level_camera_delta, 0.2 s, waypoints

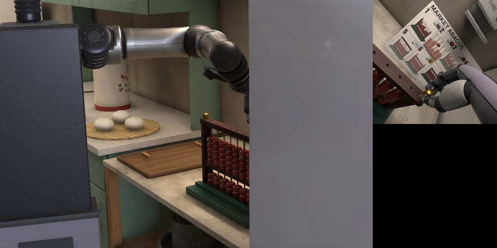R 161 382 1434, 0 100 0, 89 0 46, 7, tips 14 27 105, 20 47 105, 5 48 105, -8 37 46. Base. Camera 628, -1 25 97, 100 3 0

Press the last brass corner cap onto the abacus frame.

R500502500500500500493t501509498i499495498m500495498r500500500 B500500500
